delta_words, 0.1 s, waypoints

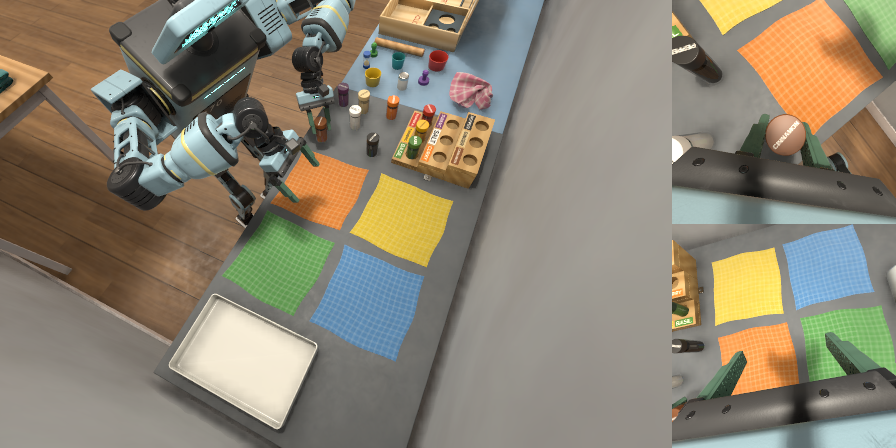R -112 703 480, 46 87 -20, -41 0 -91, 110. L -84 826 769, 13 88 -46, -96 0 -28, 41. Base. Camera 927, -4 89 45, 100 4 0

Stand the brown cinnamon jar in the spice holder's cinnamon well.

R left 1 tipaway 0 L right 11 up 67 away 2 close 10
